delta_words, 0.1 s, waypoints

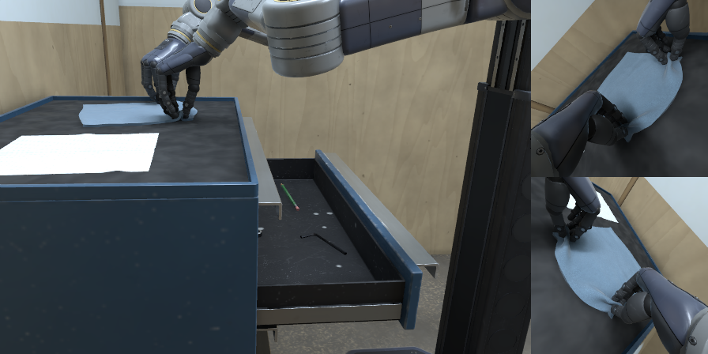R -236 154 1044, -3 100 -3, -69 -4 -72, 2, tips 14 34 125, 21 52 126, 4 50 127, -12 47 122, -27 49 109. L -169 154 877, -5 100 0, 100 5 -7, 2, tips 14 -35 125, 22 -53 126, 3 -52 127, -12 -47 122, -27 -49 109. Camera 373, 1 31 95, 100 -2 0

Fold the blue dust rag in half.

R down 6 away 1 tipaway 0 close 2t502515495i499492497m500495498r500500500l500501500 L down 4 near 1 tipaway 0 close 2t502483495i499507497m501506497r500500500l500499500
